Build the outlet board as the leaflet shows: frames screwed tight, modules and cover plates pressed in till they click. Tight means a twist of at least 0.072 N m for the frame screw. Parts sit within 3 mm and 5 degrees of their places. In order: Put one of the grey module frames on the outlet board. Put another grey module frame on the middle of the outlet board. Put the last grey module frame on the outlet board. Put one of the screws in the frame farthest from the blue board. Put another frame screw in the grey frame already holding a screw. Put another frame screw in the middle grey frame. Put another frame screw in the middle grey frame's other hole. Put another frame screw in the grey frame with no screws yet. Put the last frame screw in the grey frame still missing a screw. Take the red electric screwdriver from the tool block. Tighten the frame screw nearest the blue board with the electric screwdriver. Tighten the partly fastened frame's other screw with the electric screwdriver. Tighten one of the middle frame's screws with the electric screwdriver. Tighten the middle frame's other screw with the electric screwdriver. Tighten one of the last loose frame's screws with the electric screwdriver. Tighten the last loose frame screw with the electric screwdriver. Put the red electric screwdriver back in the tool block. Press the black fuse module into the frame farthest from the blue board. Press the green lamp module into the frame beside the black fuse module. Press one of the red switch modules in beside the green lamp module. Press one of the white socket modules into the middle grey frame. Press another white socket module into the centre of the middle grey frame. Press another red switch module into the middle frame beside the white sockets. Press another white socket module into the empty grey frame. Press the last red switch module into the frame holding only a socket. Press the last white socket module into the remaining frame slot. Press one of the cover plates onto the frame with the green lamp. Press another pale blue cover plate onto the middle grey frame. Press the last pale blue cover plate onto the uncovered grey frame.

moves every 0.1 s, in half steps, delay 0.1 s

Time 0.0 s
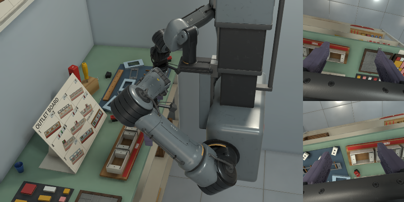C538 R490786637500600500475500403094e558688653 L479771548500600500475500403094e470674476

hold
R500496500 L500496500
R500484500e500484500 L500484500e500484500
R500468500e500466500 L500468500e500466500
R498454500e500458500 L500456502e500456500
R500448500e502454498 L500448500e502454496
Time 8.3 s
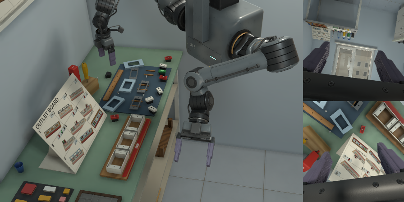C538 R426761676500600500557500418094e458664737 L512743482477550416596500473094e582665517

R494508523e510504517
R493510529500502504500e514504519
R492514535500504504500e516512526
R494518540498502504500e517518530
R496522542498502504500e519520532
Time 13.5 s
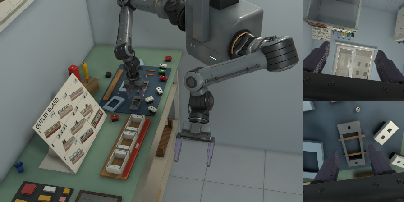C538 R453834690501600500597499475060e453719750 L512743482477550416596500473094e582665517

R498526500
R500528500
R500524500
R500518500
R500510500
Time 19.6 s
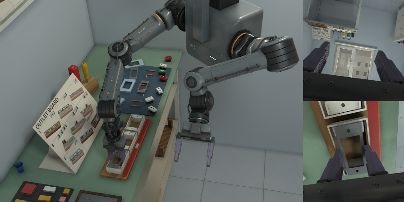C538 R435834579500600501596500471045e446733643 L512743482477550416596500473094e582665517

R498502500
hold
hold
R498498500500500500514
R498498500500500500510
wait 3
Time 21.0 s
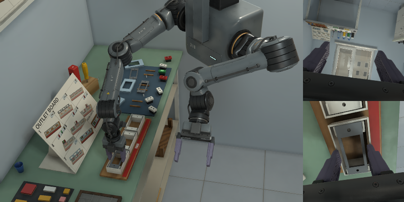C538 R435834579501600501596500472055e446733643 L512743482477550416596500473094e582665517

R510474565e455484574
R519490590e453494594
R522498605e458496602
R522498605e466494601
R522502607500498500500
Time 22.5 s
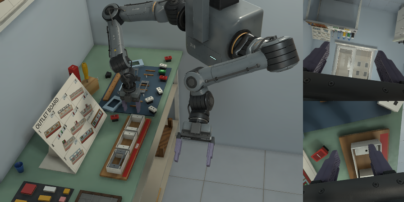C538 R451828661500600500596500473060e435725721 L511743482477550417596500473094e582665517

R521502609
R521502609
R520502606500498500500
R518500604
R520500604
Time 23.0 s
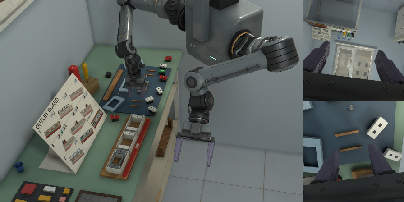C538 R456829691500600500597500474060e453718750 L512743482477550417596500473094e582665517

R520500604
R522500605
R520506600e592462547
R517512592e577470534
R512522561
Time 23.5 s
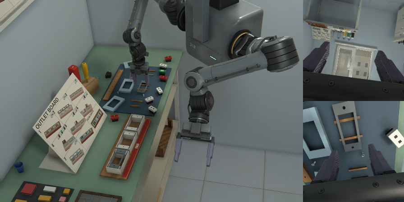C538 R461830720501600500597500474060e478707768 L512743482477550417596500473094e582665517

R507528533
R501520510500498502500
hold
R502500502500500500500
hold
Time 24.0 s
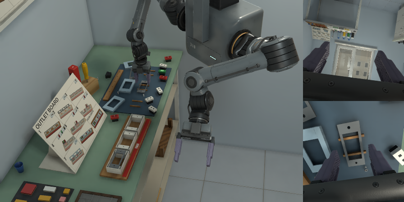C538 R463834726500600500597500475060e482705770 L512743482477550416596500473094e582665517

R500504500
R498518498
R498530496
R498532498
R500526502
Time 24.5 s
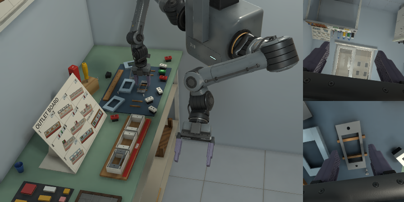C538 R463839726500600500597500475060e478707768 L512743482477550416596500473094e582665517

R498516502
Re487500491
R500502500
hold
hold
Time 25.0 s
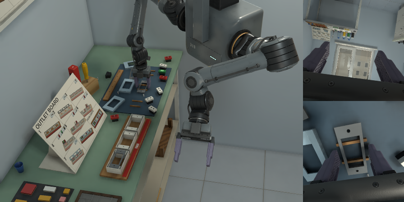C538 R463842726500600500597500475060e474708766 L511743482477550416596500473094e582665517

R500500500500500498460
R500500500500500498460
R498500500500500500460
R500500500
hold
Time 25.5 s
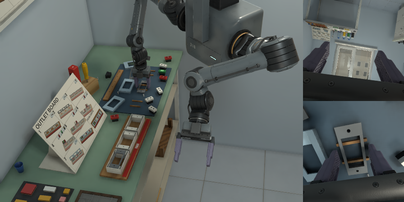C538 R462842726501600500597499475055e474708766 L512743482477550416596500473094e582665517

R500500500500500500460
R500498500500500500490
R500492500500500500490
R500482498500500500490
R500472500
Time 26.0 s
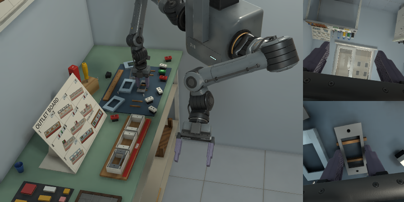C538 R462840726501600500597499475045e474708766 L512743482477550416596500473094e582665517

R500464500
R500466500
R500474500
R500486500
hold
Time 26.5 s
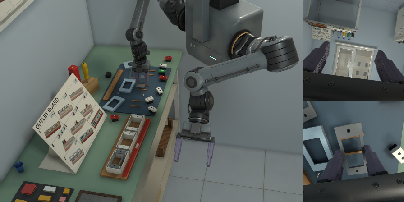C538 R462832726501600500597500475045e480703769 L512743482477550416596500473094e582665517

hold
hold
R497488486
R495478469
R488484441
R484498416
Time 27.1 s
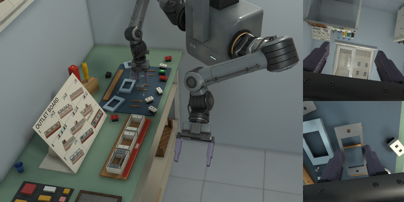C538 R462829721501600500597499474045e480703769 L512743482477550416596500473094e582665517

R484504402
R488502400
R488500400500502500500
R484500400
R484498402
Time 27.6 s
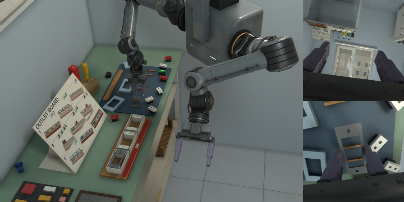C538 R458829694500600500596500474045e460715757 L512743482477550416596500473094e582665517

R484498402e426532416
R484498402
R482498402
R486498402
R486498400500502500500
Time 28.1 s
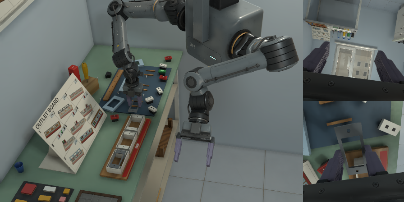C538 R454829669501600500596499474045e441725733 L511743482477550416596500473094e581665517

R486498400
R484498400e469510403
R484498400
R482498400
R484500402
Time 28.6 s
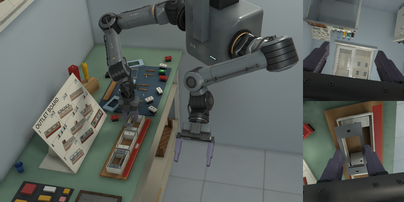C538 R449828638501600501596499473045e431729705 L511743482477550416596500473094e581665517

R483500404
R483502410498502502500
R484504418
R490512443
R495518465
